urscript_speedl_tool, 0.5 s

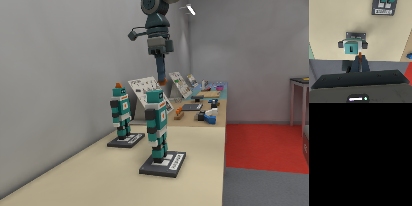R 22 29 648, 1 100 1, 23 -1 97, 7. Base. Camera 321, -2 17 99, 100 9 0

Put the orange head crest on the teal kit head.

speedl(in_tool([0.035, -0.056, 0.007, -0.01, 0.00, 0.17]), a=5)
rq_move(255)
set_base([0.000, 0.000, 0.000])
